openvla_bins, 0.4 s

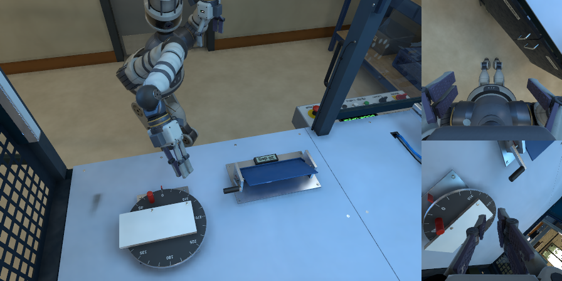R -85 87 819, 37 89 27, 80 -16 -57, 21. L -6 -398 1080, 0 67 75, -54 63 -56, 120. Camera 850, 0 -66 -75

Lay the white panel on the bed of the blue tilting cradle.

151 181 120 118 221 163 45 128 128 128 128 128 128 255
